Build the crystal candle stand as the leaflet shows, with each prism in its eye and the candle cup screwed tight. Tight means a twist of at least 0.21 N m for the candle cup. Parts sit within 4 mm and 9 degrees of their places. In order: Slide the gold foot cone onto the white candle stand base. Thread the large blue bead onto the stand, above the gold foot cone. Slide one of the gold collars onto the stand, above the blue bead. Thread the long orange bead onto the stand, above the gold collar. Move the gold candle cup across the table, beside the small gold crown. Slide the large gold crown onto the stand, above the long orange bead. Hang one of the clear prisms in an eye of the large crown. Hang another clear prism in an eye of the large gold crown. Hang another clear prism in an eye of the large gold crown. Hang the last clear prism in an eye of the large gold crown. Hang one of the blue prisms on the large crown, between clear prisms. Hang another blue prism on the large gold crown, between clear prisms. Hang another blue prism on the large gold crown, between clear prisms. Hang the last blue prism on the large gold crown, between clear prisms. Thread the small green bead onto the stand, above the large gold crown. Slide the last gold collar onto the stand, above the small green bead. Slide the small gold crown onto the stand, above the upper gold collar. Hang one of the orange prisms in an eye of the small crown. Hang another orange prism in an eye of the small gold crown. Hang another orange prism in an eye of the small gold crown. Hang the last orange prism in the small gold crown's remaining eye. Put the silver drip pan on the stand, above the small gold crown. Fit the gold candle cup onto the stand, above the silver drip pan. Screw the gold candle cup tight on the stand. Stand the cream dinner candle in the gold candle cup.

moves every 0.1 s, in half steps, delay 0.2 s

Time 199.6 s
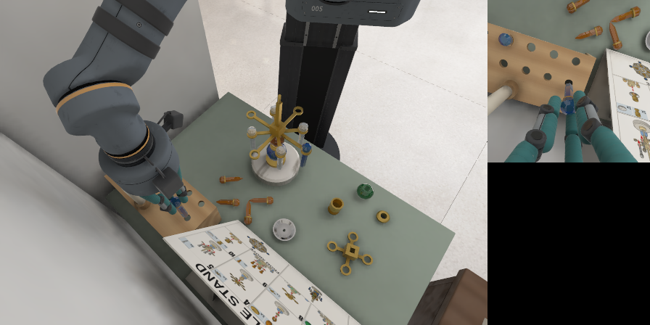C559 R456624304500600500595500531021e495526343

R517424509
R522426513e527460519
R530432519
R545450529502498499500
R557468541502496499500
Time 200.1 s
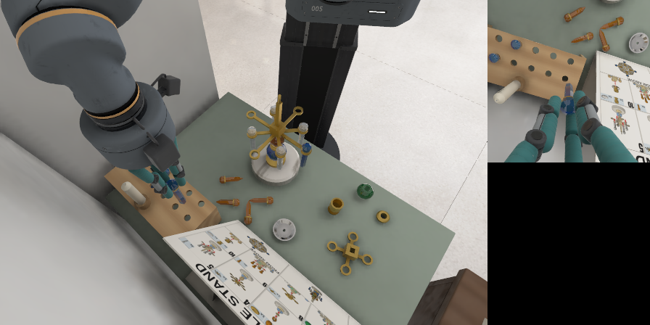C559 R461605306500600499595500531021e502514348

R562486550502496499500
R564496553502496499500
R564500553502496499500
R563500551502496499500
R564500550502496499500
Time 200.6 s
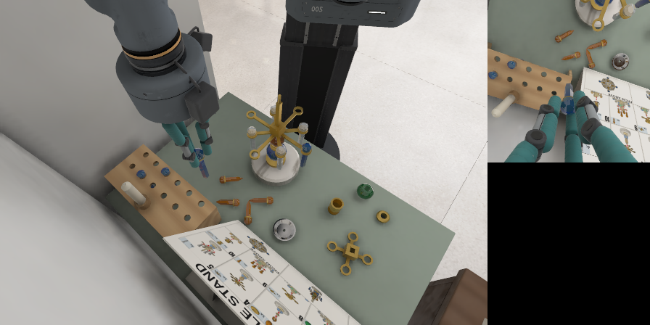C559 R476599318500600499594501535021e517501358

R564502550502496499500
R563502549502496499500
R557504545503496498500
R540514532
R523524519502498499500
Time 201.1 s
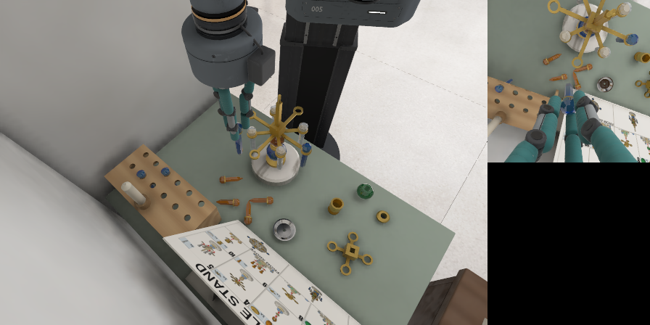C559 R493599331500600499592501538021e531493367

R509526507
R501524502
R500520500
R500516500
R500508500
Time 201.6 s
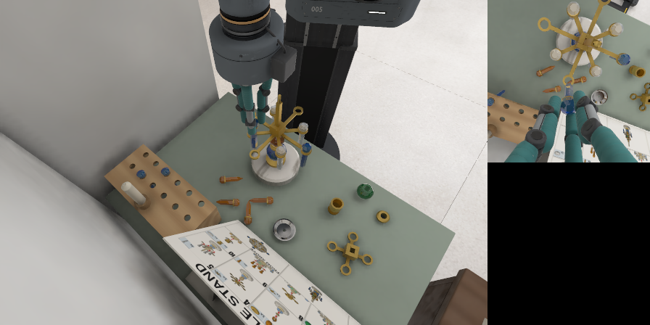C559 R498605335500600500592500539021e531494366

hold
R500500500
hold
hold
R500504500
R500508500
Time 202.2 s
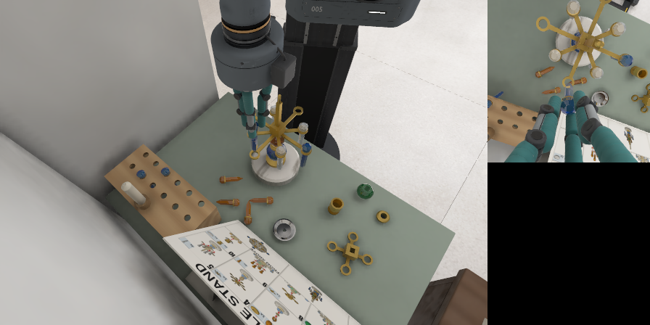C559 R498607335500600500592500539021e530495366

R499512503
R499512503
R498512501
R500514500
R500514500
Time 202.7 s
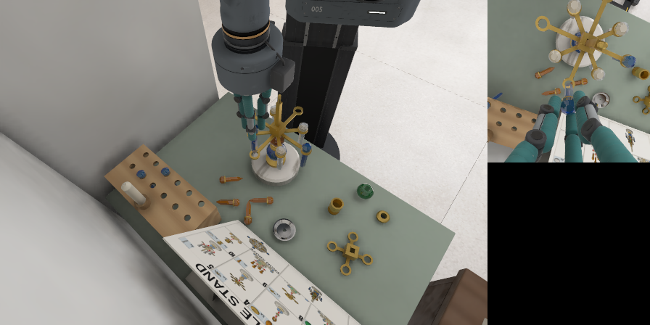C559 R498610335500600500592500539021e529496365

R500512500
R500512500
R500512500
R500512500
R500512500
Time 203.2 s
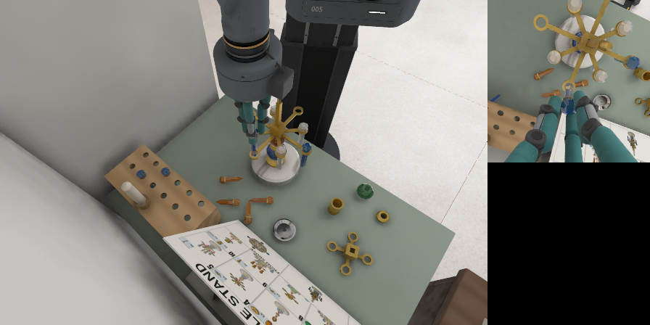C559 R498614335500600500592500539021e528497363

R500514500
R500516500
R500518500
R500520500
R500522500
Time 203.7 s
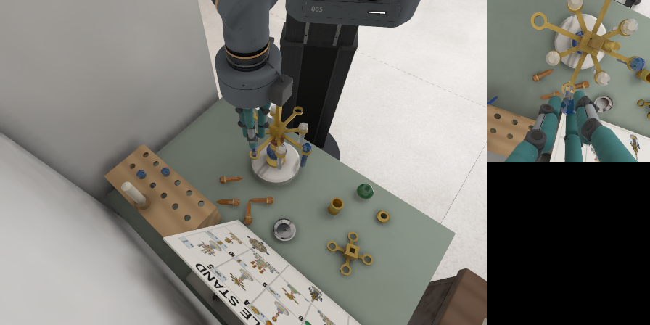C559 R497618335500600500592500539021e526499361

R500522500e498516492
R500520500
R500520500
R500522500
R500522500
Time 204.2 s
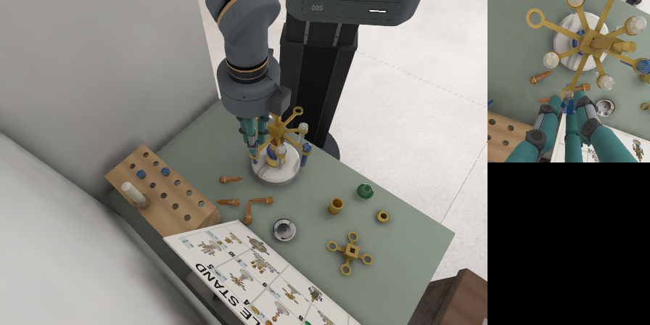C559 R498624335500600500592500539021e524503359

R500520500
R500518500
R500516500
R500514500
R500510500
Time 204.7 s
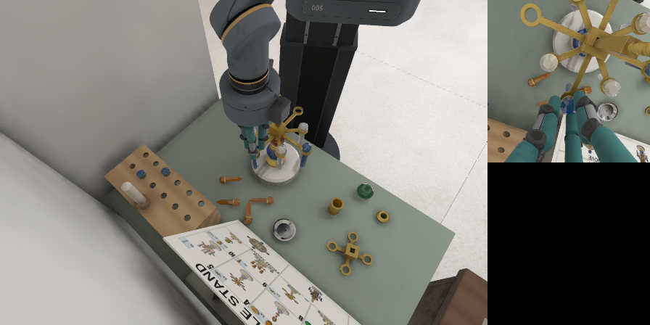C559 R498629335500600500592500539021e522506357

R500506500
R500504500
hold
hold
hold
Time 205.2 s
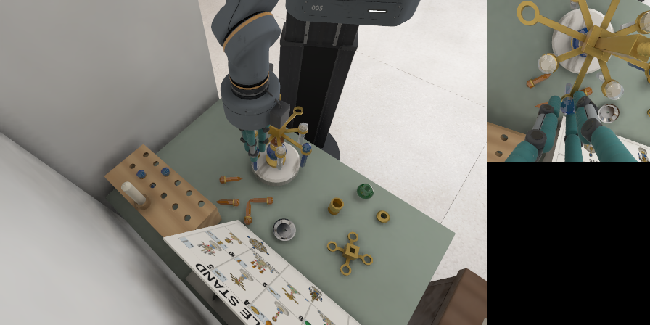C559 R498631335500600500592500539021e521507356

R500500500500500500519
hold
hold
hold
hold
hold
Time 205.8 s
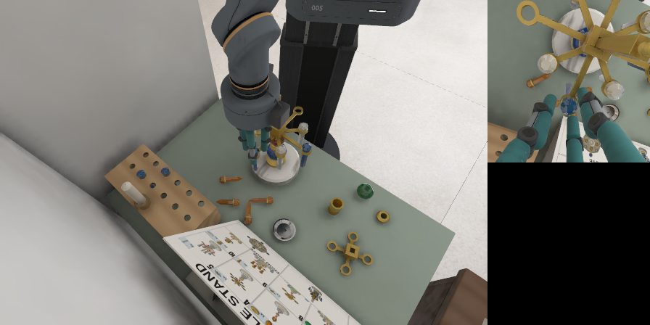C559 R498631335500600500592500539040e521507356

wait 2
R500490500
R500478500
R500466500
R498460501
R489454502500502500500
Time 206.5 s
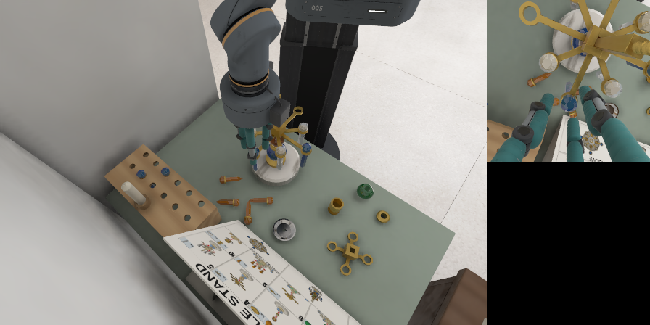C559 R498628335500600500592500539040e523504358

R476454503500504500500
R446466504502508499500
R420482503502512499500
R406492502500514500500
R404494503500514500500
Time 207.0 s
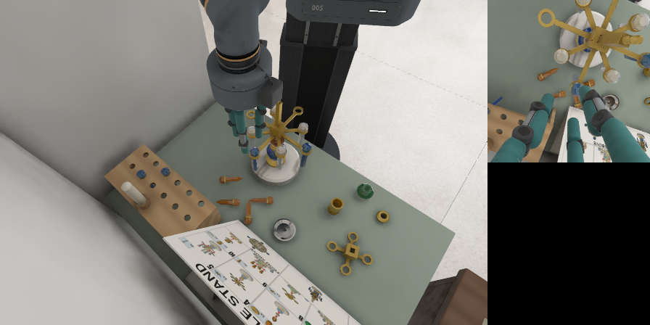C559 R490617336500600500594500535040e519501361

R407496504500512500500
R408500501498512501500
R407504496498514501500
R409508495500512500500
R412512496498512501500
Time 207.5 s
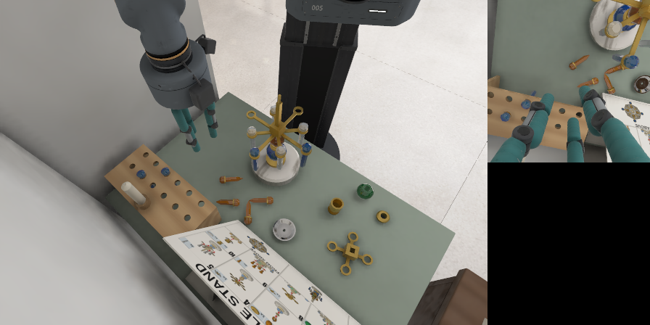C559 R464616336500600500597500523040e502507361

R414514495498512501500
R415516494499510503500
R416518491499510503500
R418520490498510501500
R422522493498510501500
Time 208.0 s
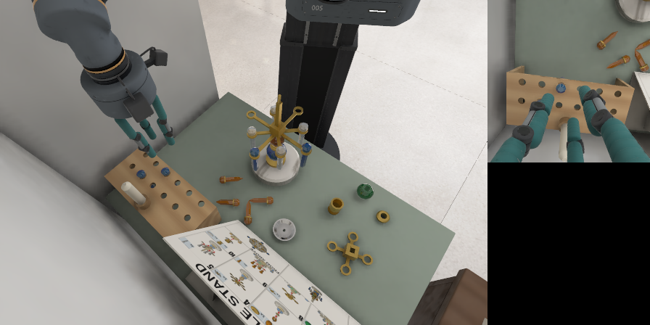C559 R441620335501600501599499513040e483519360

R439532494497508502500
R459542497498506504500
R479546496
R494544497
R499544498498500501500
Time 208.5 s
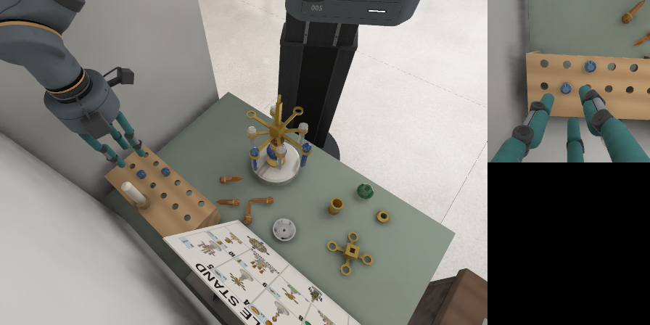C559 R425628334500600501600500505040e471532360

R500542500e498532497
R500536500
R500526500
R500514500
hold
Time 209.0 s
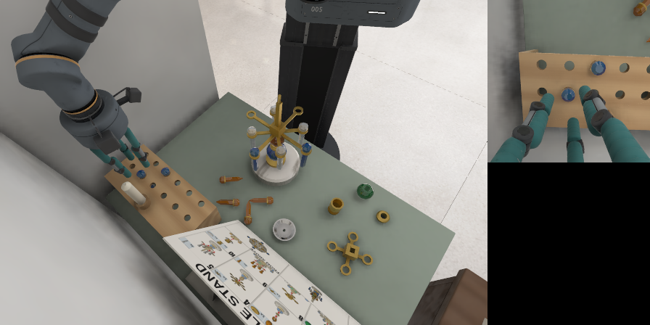C559 R424639334500600500600500505040e470539359

hold
hold
R501504497
R499510498
R499512498
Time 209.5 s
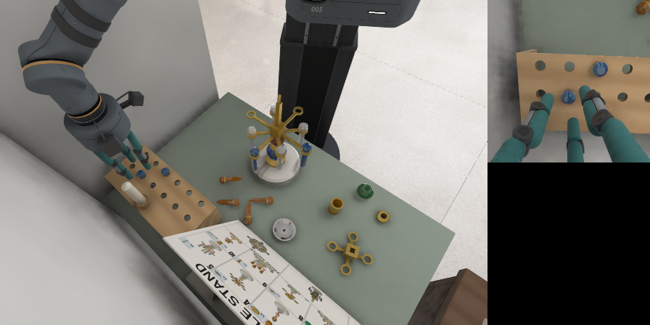C559 R424640333500600500600500505040e470539359

R500514500
R500514500
R500514500
R497514499
R499514498
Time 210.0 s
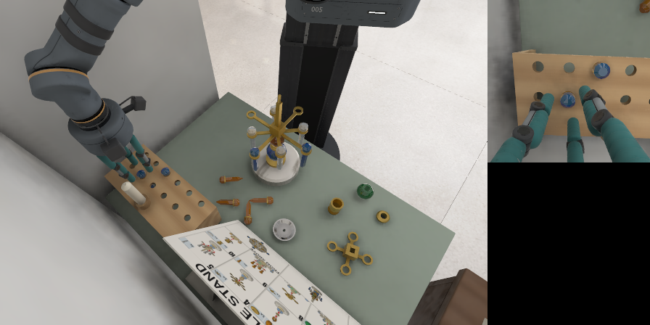C559 R424644333500600500600500505040e469542359

R500514500
R500514500
R500514500
R500512500
hold
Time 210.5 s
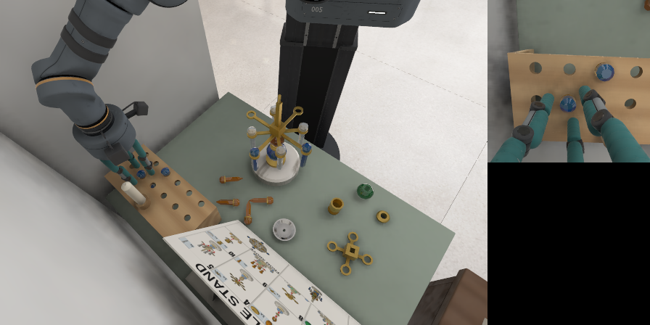C559 R424648333500600500600500505040e469545358

hold
R498500501500500500477
hold
hold
hold
